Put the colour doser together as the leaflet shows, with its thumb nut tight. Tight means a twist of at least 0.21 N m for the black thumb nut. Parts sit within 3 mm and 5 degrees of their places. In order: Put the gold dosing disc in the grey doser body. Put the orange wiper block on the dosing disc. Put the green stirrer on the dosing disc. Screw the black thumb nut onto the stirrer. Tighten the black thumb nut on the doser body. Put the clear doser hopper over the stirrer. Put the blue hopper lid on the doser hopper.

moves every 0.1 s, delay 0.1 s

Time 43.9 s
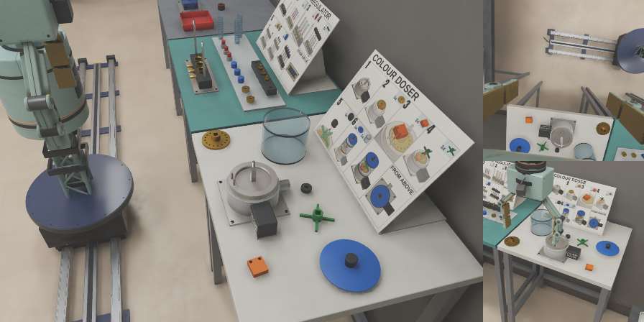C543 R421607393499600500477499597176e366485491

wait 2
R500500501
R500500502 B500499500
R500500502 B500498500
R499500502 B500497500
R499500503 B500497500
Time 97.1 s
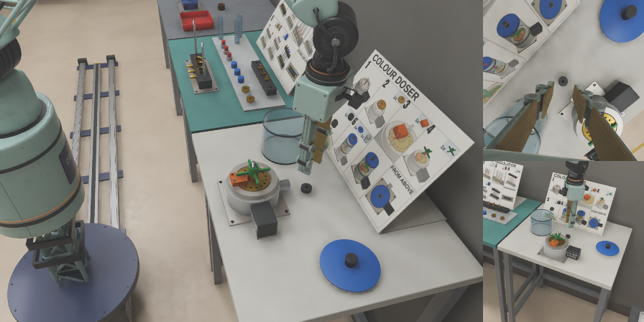C543 R544671431499600499443499418044e463504444

R500527500500489499500
R499523500500494499500
R499518500
R500510500
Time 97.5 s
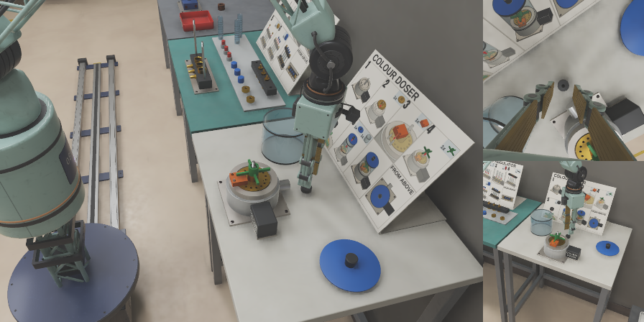C543 R544682431500600499455499411044e467509443

R501504500500500500500
hold
R500499500
hold
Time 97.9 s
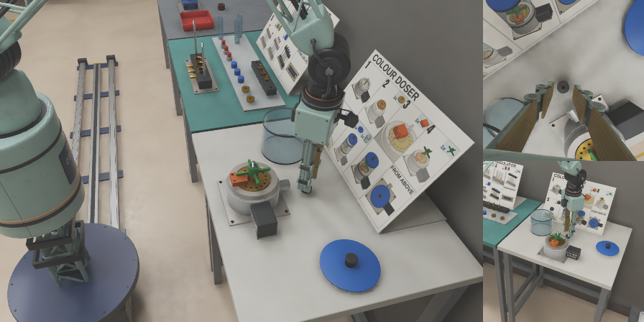C543 R544684431500600499455499411044e468510443

R500502500
R500505500
R500509500
R500510501500500500497
R500511501
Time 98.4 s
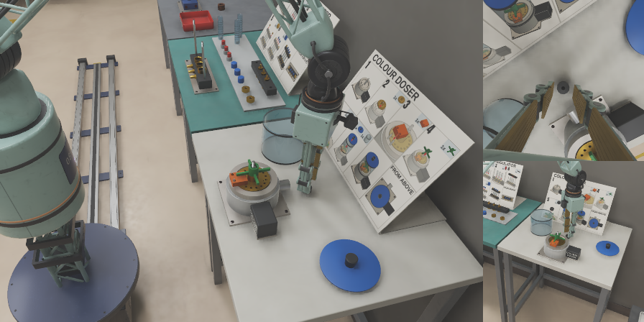C543 R544686431500600499455499411044e470511443

R500511500
R501509500
R501507500
hold
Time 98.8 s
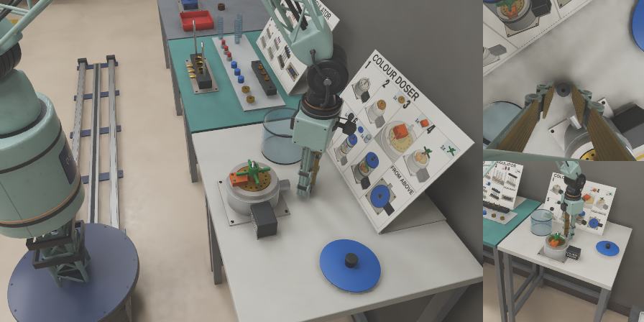C543 R544690431500600499455499411041e471514443

hold
R500500500
hold
R500500500500500500460
hold
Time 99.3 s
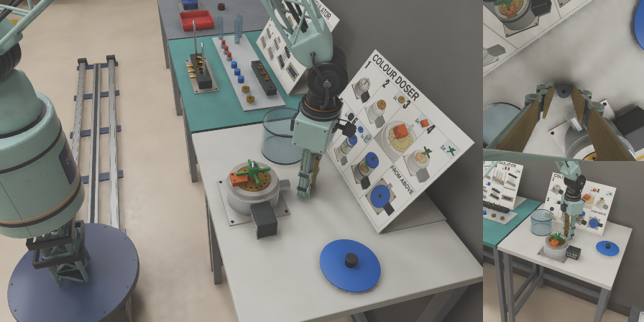C543 R544691431500600499455499411041e472514443

hold
hold
hold
hold
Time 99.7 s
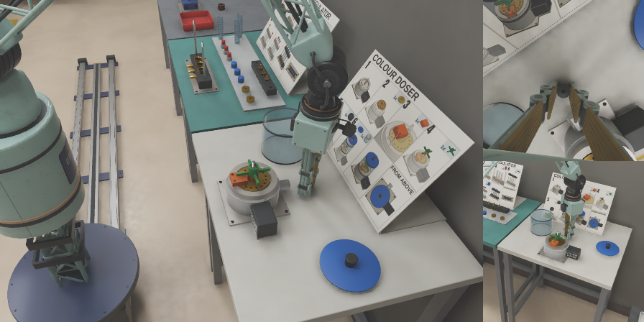C543 R544691431500600499455499411028e471514443

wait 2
R500494500
R499487500
R499478500
R499473500
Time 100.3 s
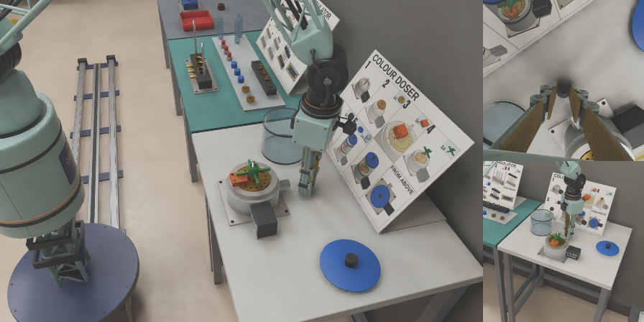C543 R544687431500600499455499411028e469511443

R499465499
R499459499
R499456499
R496456499
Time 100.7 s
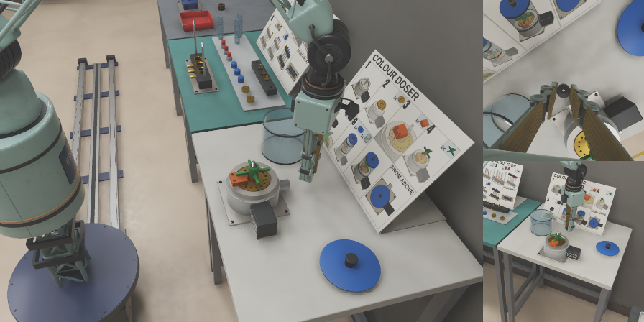C543 R544672431501600499455500411028e461501444

R488460498
R478466496
R468475495
R462482494
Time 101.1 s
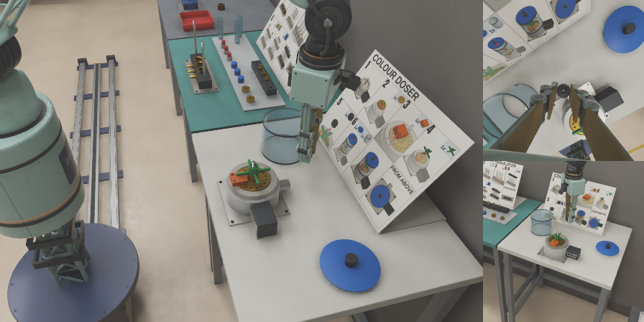C543 R537656430501600499455500411028e449490445

R459487494
R457489494
R456491493
R458495493
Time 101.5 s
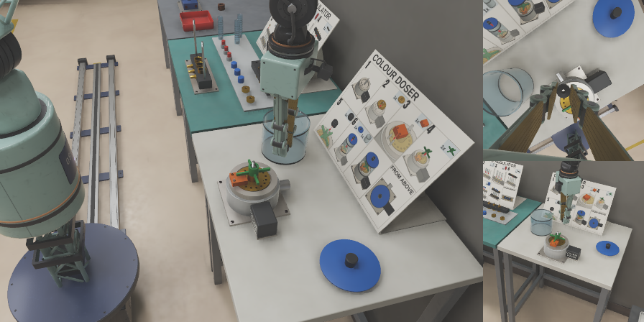C543 R520651427502600499455500411028e436481444

R467505494
R478516496
R490520498
R497517500
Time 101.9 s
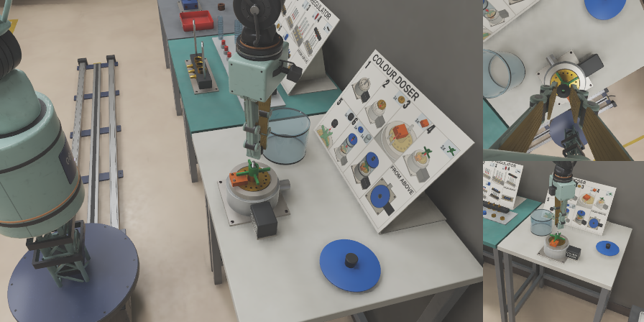C543 R508654425501600500455500411028e434479442

R499509500
hold
hold
hold
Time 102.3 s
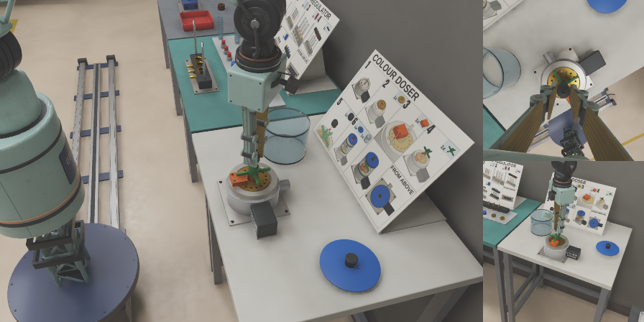C543 R508657425500600499455499411028e436481442

R500501500
hold
R500502500
R500503500
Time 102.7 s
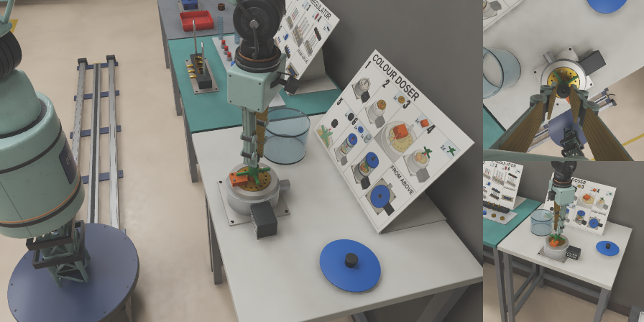C543 R508658425500600499455499411028e436481442

R500504500
R500504501
R500504500
R500504500
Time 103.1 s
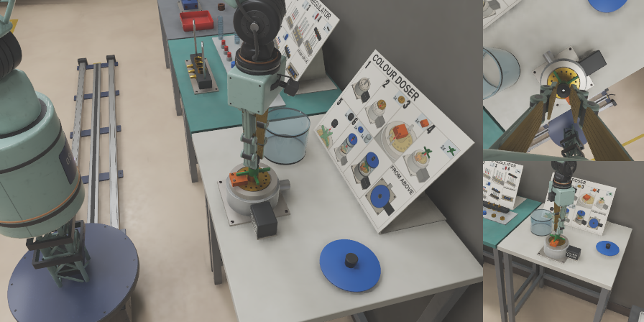C543 R508659425500600499455499411028e437482441

R500504500
R500503500
R500502500
hold
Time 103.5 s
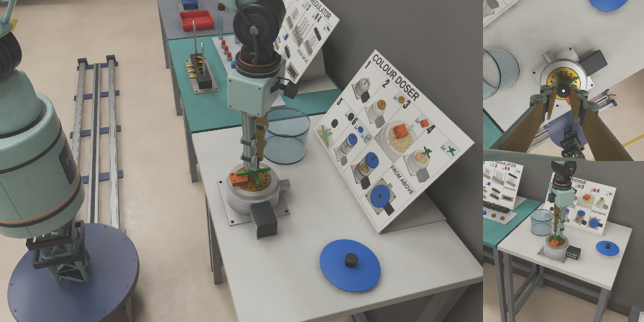C543 R508660425500600499455499411028e438482441

hold
R500502501500507500500
R500502501500515500500
R500502500500524500500
R500502500500531500500
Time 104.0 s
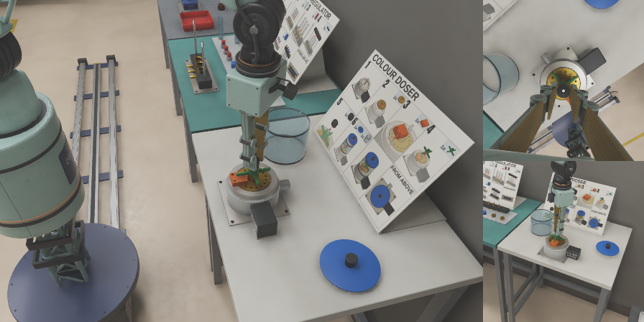C543 R508660425500600499443499418028e438482441

R500502500500538500500
R500502501500541500500
R500502501500543500500
R500502501500543500500
